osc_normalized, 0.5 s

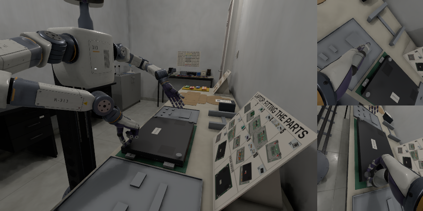R 383 -191 36, -1 1 -100, 49 87 0, 6, tips 9 32 124, 21 61 126, 6 44 70, -10 41 63, -21 40 57. L 465 256 110, 30 -81 -50, -54 -58 61, 30, tips 56 -104 74, 27 -143 97, 4 -154 102, -18 -145 97, -40 -123 85. Base. Camera 688 -690 380, -31 90 -30, 94 33 3

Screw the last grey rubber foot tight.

[0.000, 0.000, 0.000, 0.000, 0.000, 0.000, 0.71, -0.009, -0.095, 0.013, -0.025, 0.098, 0.015, 0.000, 0.000, 0.000, 0.000, 0.000, 0.000, 0.000, 0.000, 0.000, 0.000, 0.000, 0.000, 0.000, 0.000, 0.000, 0.39, 0.000, 0.000, 0.000, 0.000, 0.000, 0.000, 0.000, 0.000, 0.000, 0.000, 0.000, 0.000, 0.000, 0.000, 0.000, 0.000, 0.000, 0.000]
